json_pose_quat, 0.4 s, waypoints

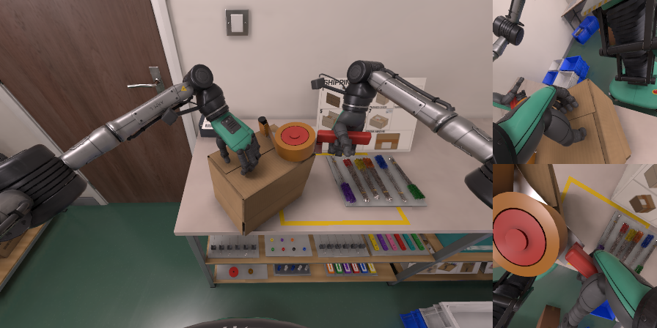R 474 -241 1041, -81 18 -56, 55 -13 -83, 53, tips 11 -30 114, 19 40 65, 5 36 67, -9 31 63, -20 33 91. L 465 28 1039, 6 -3 -100, 62 78 2, 44, tips 15 -17 124, 21 -77 125, 4 -76 125, -13 -77 121, -28 -79 109. Base. Head 0 45. Camera 91 0 1432, 69 0 -72, 0 -100 0
{"right": {"position": [0.474, -0.241, 1.041], "rotation": [0.363, -0.693, -0.549, 0.295], "gripper": 0.053, "thumb": [0.011, -0.030, 0.114], "index": [0.019, 0.040, 0.065], "middle": [0.005, 0.036, 0.067], "ring": [-0.009, 0.031, 0.063], "little": [-0.020, 0.033, 0.091]}, "left": {"position": [0.465, 0.028, 1.039], "rotation": [0.035, 0.329, 0.944, -0.004], "gripper": 0.044, "thumb": [0.015, -0.017, 0.124], "index": [0.021, -0.077, 0.125], "middle": [0.004, -0.076, 0.125], "ring": [-0.013, -0.077, 0.121], "little": [-0.028, -0.079, 0.109]}, "base": [0.000, 0.000, 0.000], "head": [0.000, 0.786]}

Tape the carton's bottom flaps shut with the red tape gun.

{"right": {"position": [0.516, -0.286, 1.045], "rotation": [0.262, -0.679, -0.632, 0.268], "gripper": 0.054, "thumb": [0.009, -0.028, 0.115], "index": [0.023, 0.045, 0.062], "middle": [0.005, 0.038, 0.065], "ring": [-0.009, 0.033, 0.060], "little": [-0.019, 0.032, 0.090]}, "left": {"position": [0.465, 0.028, 1.036], "rotation": [0.037, 0.332, 0.943, -0.002], "gripper": 0.045, "index": [0.022, -0.079, 0.126]}}
